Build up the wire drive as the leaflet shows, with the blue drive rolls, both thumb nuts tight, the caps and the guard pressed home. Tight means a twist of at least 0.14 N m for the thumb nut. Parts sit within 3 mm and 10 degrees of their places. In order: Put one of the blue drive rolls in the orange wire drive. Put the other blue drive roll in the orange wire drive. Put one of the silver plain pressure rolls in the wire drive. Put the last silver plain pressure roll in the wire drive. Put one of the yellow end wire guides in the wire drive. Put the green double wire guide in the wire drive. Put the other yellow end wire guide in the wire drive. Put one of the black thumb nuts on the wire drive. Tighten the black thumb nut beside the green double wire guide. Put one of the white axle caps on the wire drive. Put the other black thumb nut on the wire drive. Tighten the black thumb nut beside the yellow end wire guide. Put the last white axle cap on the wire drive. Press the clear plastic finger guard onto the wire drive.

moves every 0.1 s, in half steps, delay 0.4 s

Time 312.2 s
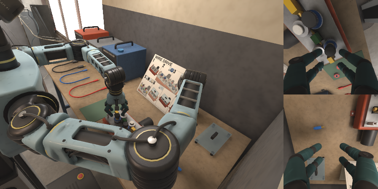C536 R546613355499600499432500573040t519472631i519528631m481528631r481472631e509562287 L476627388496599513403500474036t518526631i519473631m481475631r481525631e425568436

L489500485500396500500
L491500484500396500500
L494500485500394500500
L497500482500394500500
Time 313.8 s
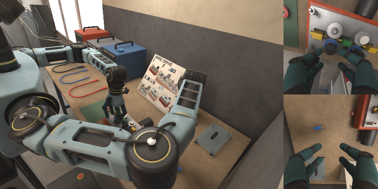C536 R546613355499600499432500573040t519472631i519528631m481528631r481472631e509562287 L475627378494599488590500456036t518526631i519473631m481474631r481525631e423572438

L513500508499396498500
L511500509500394500500
L509498509500394500500
L509498509500394500500
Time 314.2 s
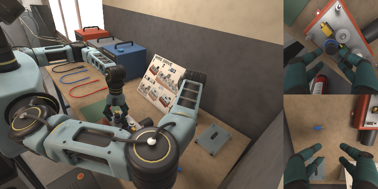C536 R546613355499600499432500573040t519472631i519528631m481528631r481472631e509562287 L478626378502599487599500514036t518526631i519473631m481474631r481525631e422571439

L507498510500396500500e500498500
L505500514499396498500
L503502515499396498500
L500504517500396500500
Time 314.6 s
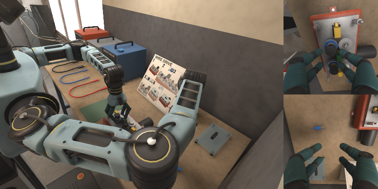C536 R546613355499600499432500573040t519472631i519528631m481528631r481472631e509562287 L481627379509599490575500566036t518526631i519473631m481474631r481525631e422569440

L499504516500398500500
L498504514500410500500
L497502512500430500500
L496502508500456500500
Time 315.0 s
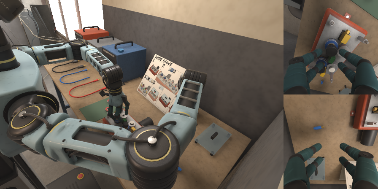C536 R546613355499600499432500573040t519472631i519528631m481528631r481472631e509562287 L482627381514599497526500597036t518526631i519473631m481474631r481525631e422569439

L496500505
hold
hold
hold
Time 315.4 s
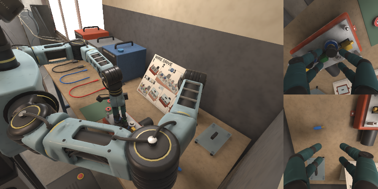C536 R546613354499600499432500573040t519472631i519528631m481528631r481472631e509562287 L482628383513599503482500598036t518526631i519473631m481474631r481525631e423568439

hold
Lt500489500i500512500m500511500r500489500
hold
Lt500489500i500512500m500511500r500489500
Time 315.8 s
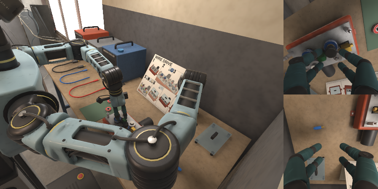C536 R546613355499600499432500573040t519472631i519528631m481528631r481472631e509562287 L482628384513599504473500596036t518526631i519473631m481474631r481525631e423568439

Lt500495498i500509497m500508497r500492497
Lt500486493i500523488m500520490r500480490
Lt500477488i500536478m500530481r500470481
Lm500525484
Lt500474487i500538477m500524484r500476484
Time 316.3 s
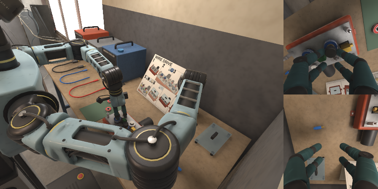C536 R546613355499600499432500573040t519472631i519528631m481528631r481472631e509562287 L482628384513599504473500596021t518518632i519481632m481485631r481515631e423568439

Li500538476
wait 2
L496498498500508500500
L496498495500518500500
L496498495500532500500
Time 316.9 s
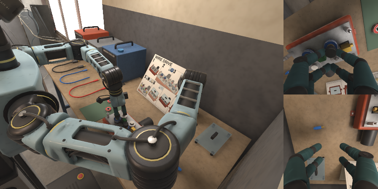C536 R546613355499600499432500573040t519472631i519528631m481528631r481472631e509562287 L482628384513599504473500596018t518517630i519483631m481495626r481505626e423568439

L497498492500544500500
L497500492500552500500
L495500494500556500500
L495500494499556498500
L494498492499556498500
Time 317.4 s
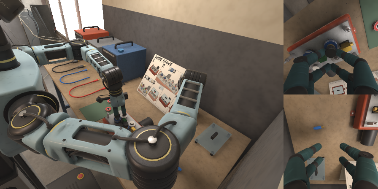C536 R546613355499600499432500573040t519472631i519528631m481528631r481472631e509562287 L482628384513599503484500599018t518517630i519483631m481495626r481505626e423568439

L494498492500556500500
L494498492500556500500
L493498493500558500500
L493498493500558500500
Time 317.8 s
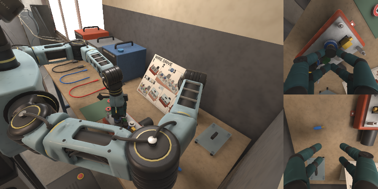C536 R546613354499600499432500573040t519472631i519528631m481528631r481472631e509562287 L482628382514599498514500599018t518517630i519483631m481495626r481505626e422569440

L491498494500556500500
L491498494500556500500
L491498494499556498500
L489498495499556498500
